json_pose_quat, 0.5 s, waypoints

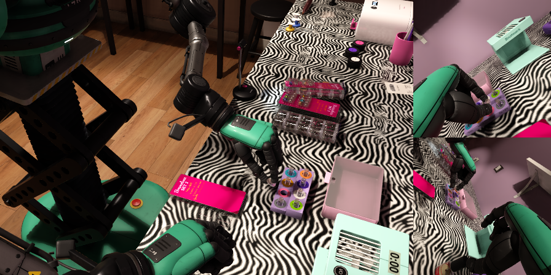R 558 -320 115, 48 32 -82, 24 85 47, 40, tips 15 9 125, 15 84 126, 6 43 74, -10 40 66, -22 40 60. L 579 -76 67, 46 -9 -89, -88 8 -46, 0, tips 16 -38 125, 16 -58 127, 6 -44 68, -10 -42 60, -22 -40 55. Camera 658 -594 614, -28 70 -66, 93 37 0
{"right": {"position": [0.558, -0.320, 0.115], "rotation": [0.217, 0.176, 0.937, 0.209], "gripper": 0.040, "thumb": [0.015, 0.009, 0.125], "index": [0.015, 0.084, 0.126], "middle": [0.006, 0.043, 0.074], "ring": [-0.010, 0.040, 0.066], "little": [-0.022, 0.040, 0.060]}, "left": {"position": [0.579, -0.076, 0.067], "rotation": [0.144, -0.649, 0.722, -0.191], "gripper": 0.000, "thumb": [0.016, -0.038, 0.125], "index": [0.016, -0.058, 0.127], "middle": [0.006, -0.044, 0.068], "ring": [-0.010, -0.042, 0.060], "little": [-0.022, -0.040, 0.055]}}

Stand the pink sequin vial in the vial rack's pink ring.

{"right": {"gripper": 0.039, "thumb": [0.015, 0.008, 0.124], "little": [-0.021, 0.039, 0.059]}, "left": {"position": [0.597, -0.064, 0.067], "rotation": [0.042, -0.756, 0.613, -0.226], "thumb": [0.017, -0.045, 0.123], "index": [0.017, -0.049, 0.124], "ring": [-0.011, -0.042, 0.060], "little": [-0.021, -0.040, 0.055]}}
